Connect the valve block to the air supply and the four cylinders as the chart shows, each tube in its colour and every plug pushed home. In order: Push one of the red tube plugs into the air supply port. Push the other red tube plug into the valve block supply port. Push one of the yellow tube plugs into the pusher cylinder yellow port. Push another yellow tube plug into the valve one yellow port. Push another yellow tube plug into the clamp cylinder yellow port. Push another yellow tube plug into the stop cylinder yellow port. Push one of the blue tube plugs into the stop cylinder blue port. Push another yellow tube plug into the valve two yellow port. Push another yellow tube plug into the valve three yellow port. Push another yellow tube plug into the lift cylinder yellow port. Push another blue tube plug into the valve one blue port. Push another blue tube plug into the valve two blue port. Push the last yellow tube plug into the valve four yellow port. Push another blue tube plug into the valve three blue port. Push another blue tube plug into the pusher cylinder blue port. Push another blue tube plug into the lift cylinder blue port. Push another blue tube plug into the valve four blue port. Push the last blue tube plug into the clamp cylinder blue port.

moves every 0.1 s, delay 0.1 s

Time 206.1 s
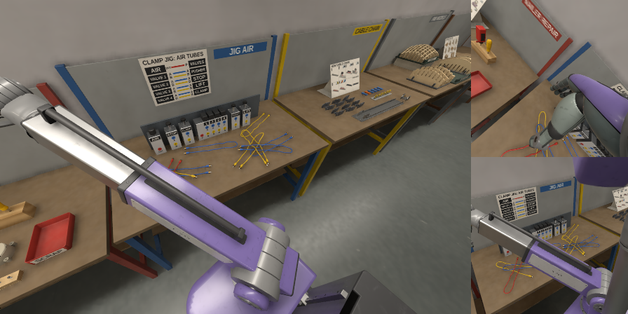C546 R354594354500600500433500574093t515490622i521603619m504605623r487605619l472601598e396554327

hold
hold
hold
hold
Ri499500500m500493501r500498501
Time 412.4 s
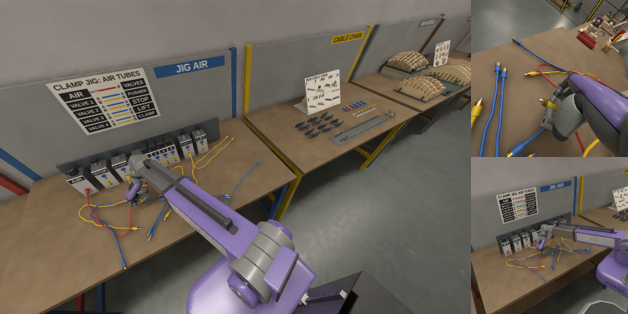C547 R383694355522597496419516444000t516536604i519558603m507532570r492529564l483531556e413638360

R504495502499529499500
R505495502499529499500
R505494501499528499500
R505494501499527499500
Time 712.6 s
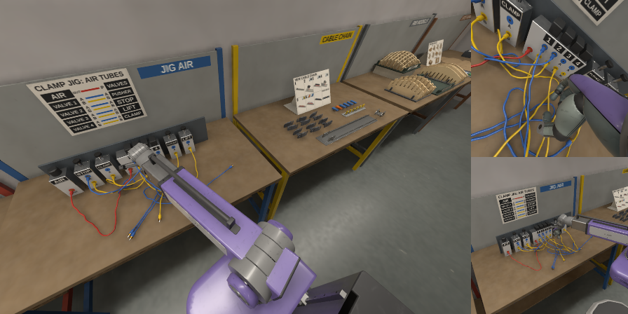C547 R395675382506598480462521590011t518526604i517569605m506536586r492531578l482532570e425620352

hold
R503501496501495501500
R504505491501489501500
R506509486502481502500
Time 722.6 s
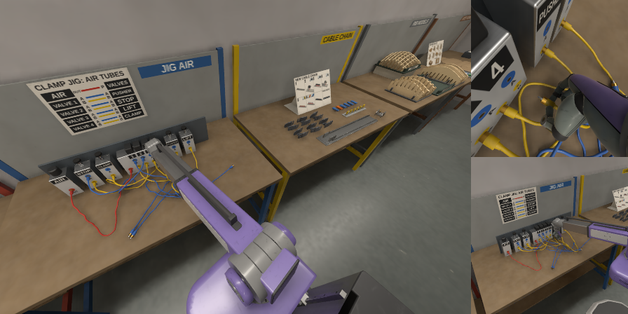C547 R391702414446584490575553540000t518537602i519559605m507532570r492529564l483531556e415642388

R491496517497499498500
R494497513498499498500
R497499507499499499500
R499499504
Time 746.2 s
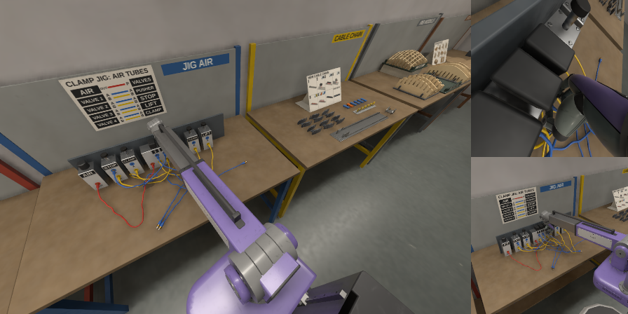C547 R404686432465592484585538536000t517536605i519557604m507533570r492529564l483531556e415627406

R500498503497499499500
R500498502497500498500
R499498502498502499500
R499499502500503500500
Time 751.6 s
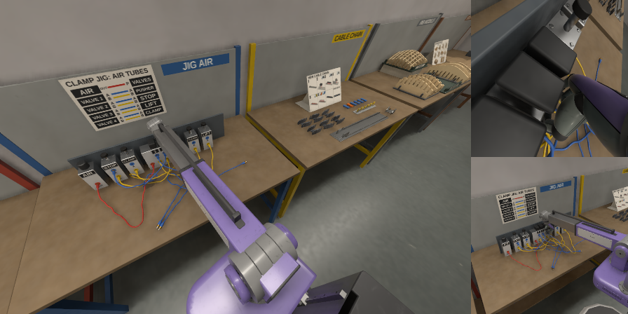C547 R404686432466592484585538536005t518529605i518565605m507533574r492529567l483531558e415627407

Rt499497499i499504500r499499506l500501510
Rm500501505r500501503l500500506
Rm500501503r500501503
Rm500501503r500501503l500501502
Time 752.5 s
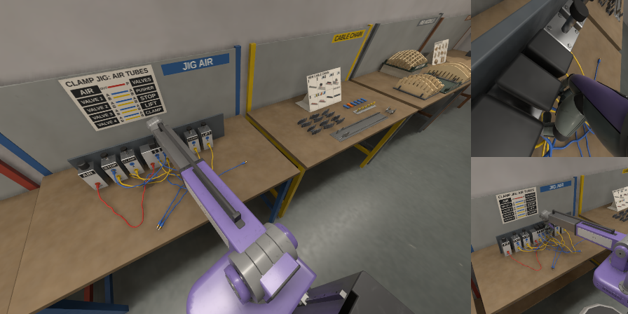C547 R404682432466592484585538536011t517526604i517569605m507535586r491531577l482532569e415623406

R530472490501508499500
R543478496502514497500
R552486501501517496500
R555490503502518495500
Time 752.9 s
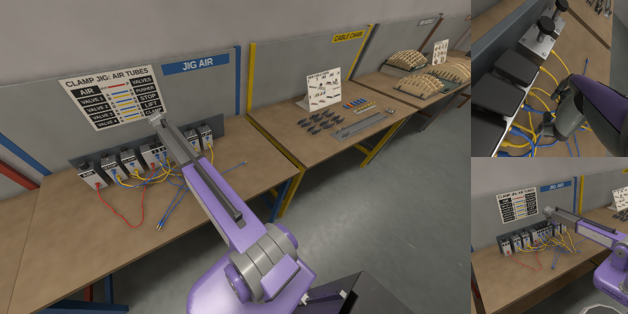C547 R416673429466593489590536526012t517526604i517569605m507536587r491531578l482533569e426616403

R555491503502519495500
R555492504502519495500
R555495504501519495500
R556500505500519495500
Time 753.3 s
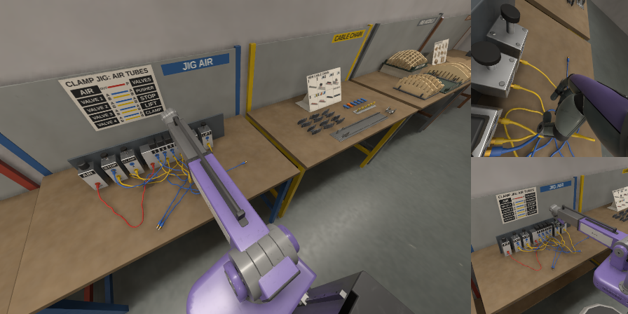C547 R436670431470595499595530505012t517526604i517569605m507536587r491531578l482533569e440615405

R555506504500519494500
R554510503500518494500
R549512503500516495500
R543511503500514496500
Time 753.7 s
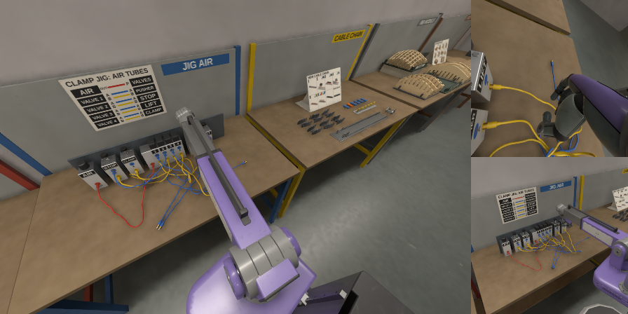C547 R457673433477597506595524482012t517526604i517569605m507536587r491531578l482533569e454618409

R533509502500512497500
R525506501500509497500
R515503501500505498500
hold
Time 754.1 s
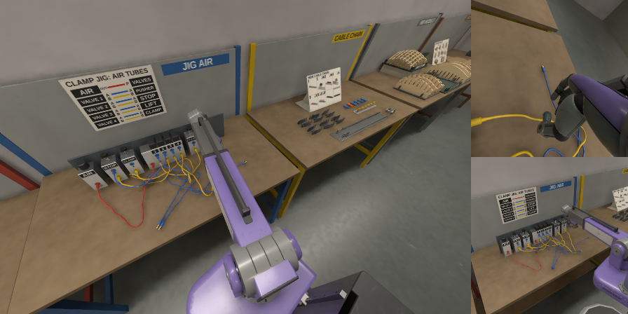C547 R469676433481598509593520468012t517526604i517569605m507536587r491531578l482533569e461621411

hold
hold
hold
hold
B503506500
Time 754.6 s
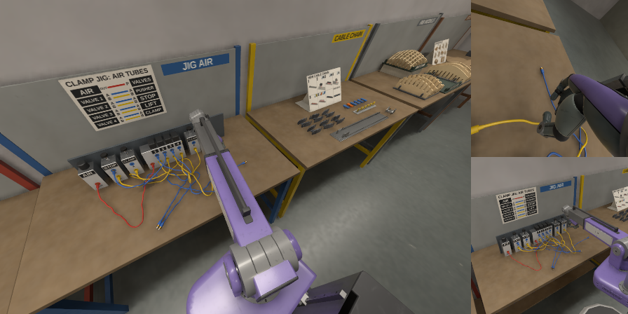C547 R469676434482598509592520468012t517526604i517569605m507536587r491531578l482533569e461621411

B509519500
B516534500
B520545500
B522550499
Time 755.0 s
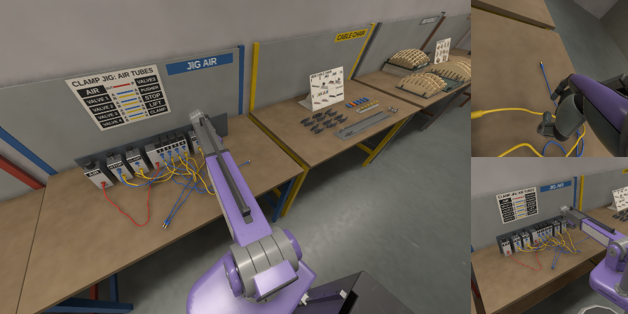C547 R466675429482598509592520467012t517526604i517569605m507536587r491531578l482533569e457620406

B522549499
B519541500
B513528500
hold
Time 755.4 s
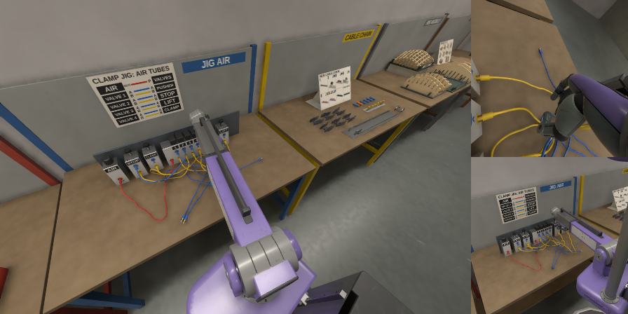C547 R467675434482598509593520468012t517526604i517569605m507536587r491531578l482533569e460620411

hold
hold
hold
R501500499
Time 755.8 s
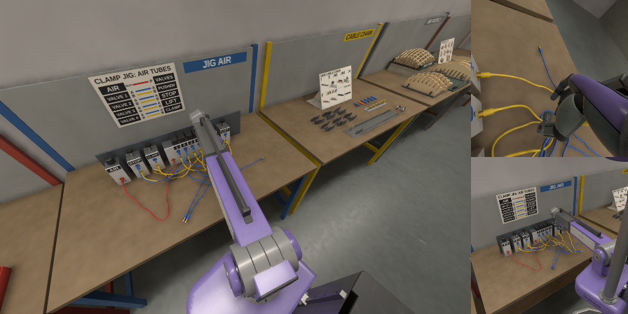C547 R469675434482598509593520468012t517526604i517569605m507536587r491531578l482533569e461620412

R510502499500503499500
R521505500500507498500
R532509501500512497500
R540512501499514496500
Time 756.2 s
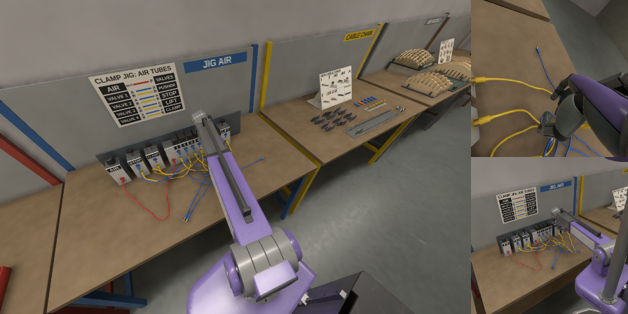C547 R476677435485598510590518461012t517526604i517569605m507536587r491531578l482533569e466622413

R547515502499516496500
R552517502498517496500
R554518503498518495500
R554518502498518495500
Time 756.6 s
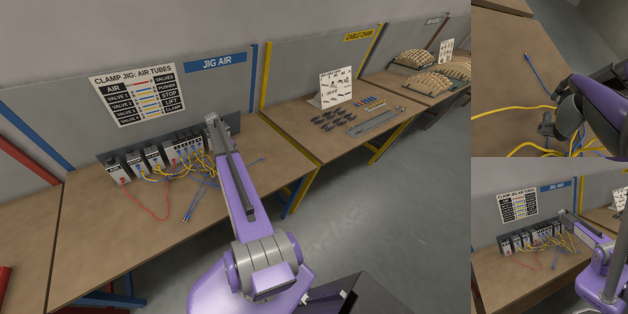C547 R495683436492599511581513443012t517526604i517569605m507536587r491531578l482533569e480629419

R553518502498518495500
R553517501498518496500
R553518501497518496500
R553518501497518496500
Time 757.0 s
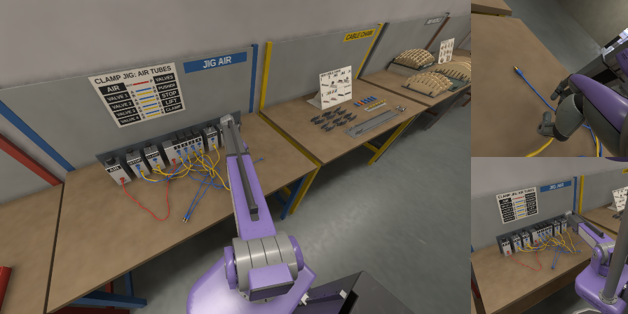C547 R515690436499600509566507425012t517526604i517569605m507536587r491531578l482533569e497636426

R548516501497516496500
R541513502498513496500
R531508502498510497500
R523505501498508498500
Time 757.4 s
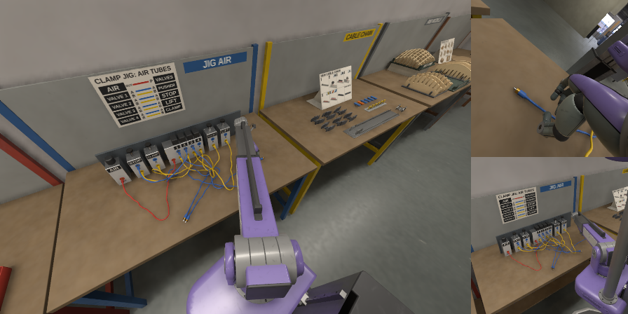C547 R531696437505600505551502414012t517526604i517569605m507536587r491531578l482533569e511642432

R513503500
hold
hold
hold
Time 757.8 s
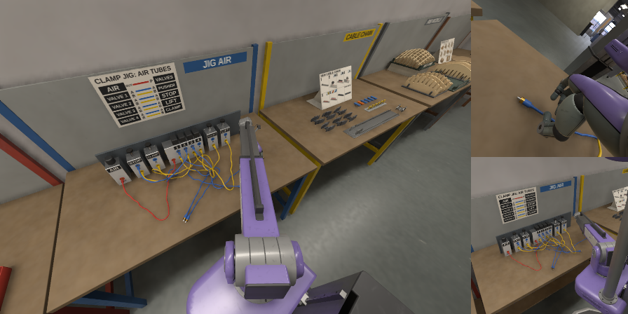C547 R534697437506600503548500412012t517526604i517569605m507536587r491531578l482533569e515643433

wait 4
R502502501
R507508504500499499500
R512514506499498499500
R516518508498498499500
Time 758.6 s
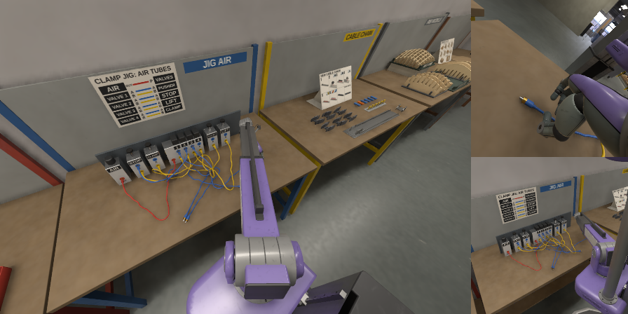C547 R536700438507600503549499413012t517526604i517569605m507536587r491531578l482533569e516646435

R515519508498498499500
R512519506499498499500
R507517503
R504513501
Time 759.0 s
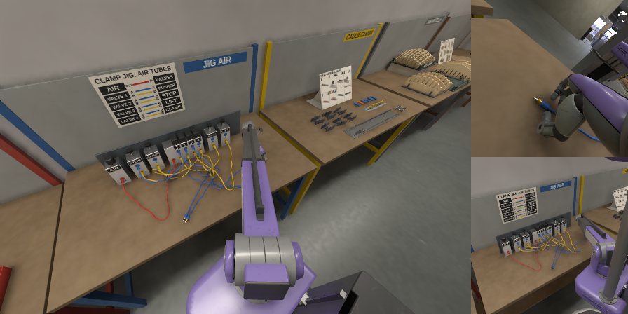C547 R541707441508600501551497414012t517526604i517569605m507536587r491531578l482533569e519653438

R502508500
R500504500500500500500
R500503500
R500502500
R500501499
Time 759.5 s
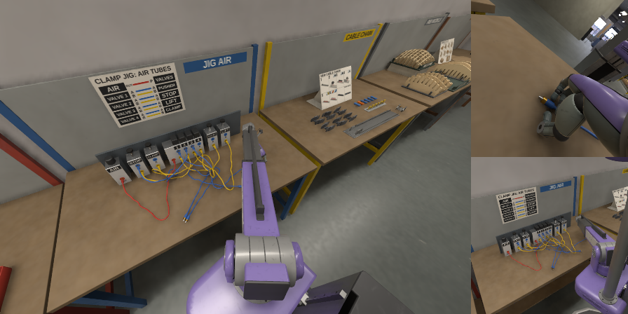C547 R541709441508600501551497414011t517526604i517569605m507537587r491531578l482533569e520654438

Rt500500501i500499501
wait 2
R500502500t500503501i500497500l500500502
R500503500t500505500i501495499
hold
Ri501495499
R500503499i500496500
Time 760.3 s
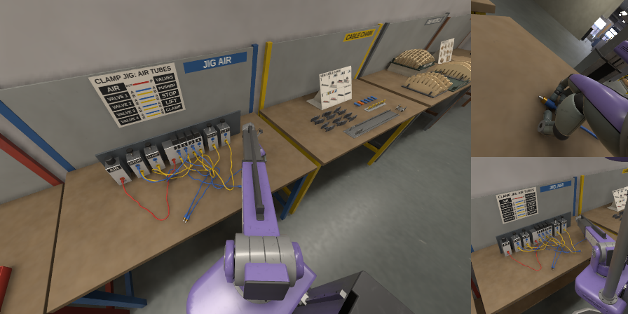C547 R541709442508600501551497414006t517530603i518565604m507537587r491531578l481532570e520654438

Ri500496500
Rt500502501i500496500
Rt500503501i500496500
Rt500504501i500496499
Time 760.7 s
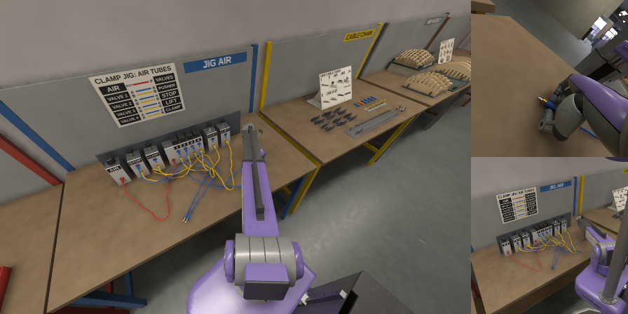C547 R541709441508600501551497414002t517532603i519560604m507537587r491531578l481532570e520654438

Rt500502501i500500501
Rt501505499i501495497m500499498r500500498l501500499
Rt501511495i502489493m500498496r501499496l502499496
Rt502515492i503484489m500498496
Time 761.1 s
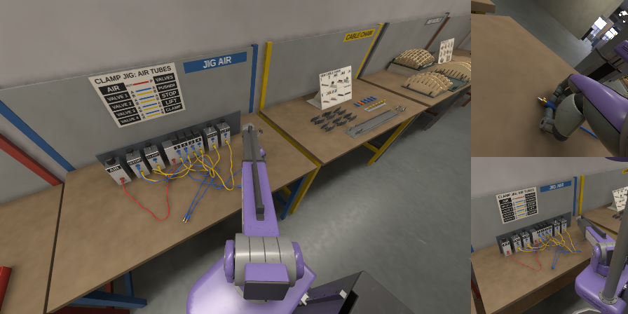C547 R541709441508600501551497414000t517535603i519559604m507536586r491531578l482532570e520655438

R500498499t502513493m500498496r500499496l502499496
R500492500t502514493i504484490m500498496r500499496l502499496
R498481499500498500500m500498496r500499496
R494469498501496500500t502514492i503484489m500499496r500499496l501499496
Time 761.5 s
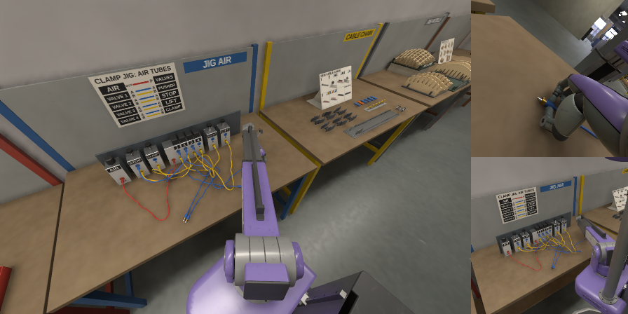C547 R541708441508600501551497414000t518536603i519558604m507534581r492530573l483531564e519652438

R485460496502490500500m500499496r500499496l501499496
R475455494503484500500t502515491m500499496r500499496
R466455493504478501500m500499496r500499496l500500498
R462459493505475501500t501515490m500499496r500499496
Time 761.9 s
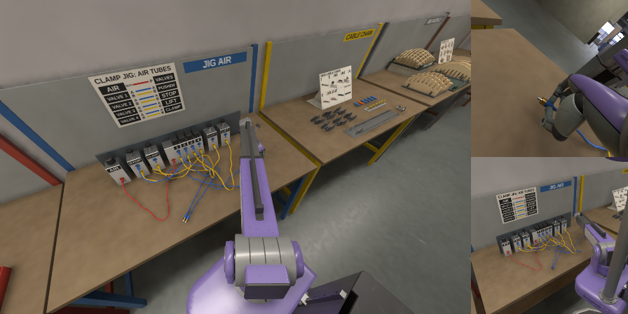C547 R535693440507600505563500422000t518536604i519558604m507532576r492529569l484530560e509638430

R461469494505473502500
R461481492505472502500m500500497r500500497l500501499
R460492491505472503500
R459498490505472503500
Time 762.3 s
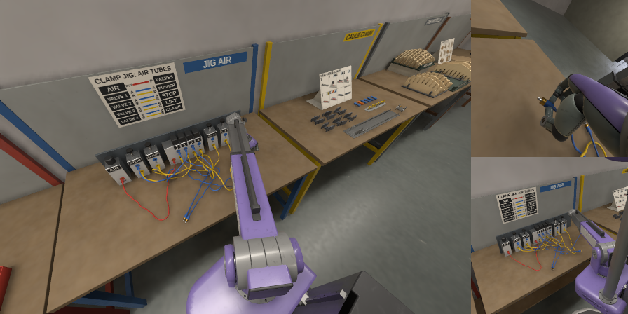C547 R520683438501599513586505449000t518536604i519558604m507532572r492528566l483530558e496630416

R458500491505472504500m500501498r500500497l501501499
R459501491504472504500
R459500492504472505500
R459498493504472505500
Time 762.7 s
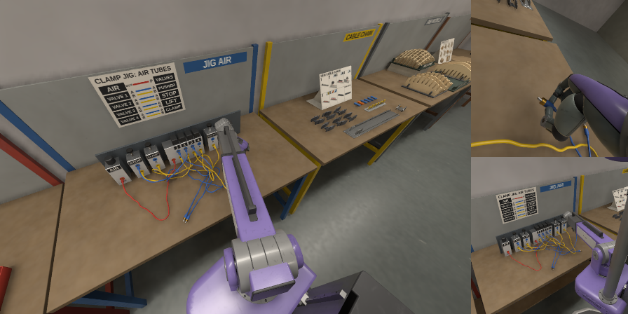C547 R504683435491598517598511484000t517536604i519558604m507533570r492528564l483531556e485629402

R458496496503472506500
R457496499502472506500
R457498507502473506500
R458503518501475505500
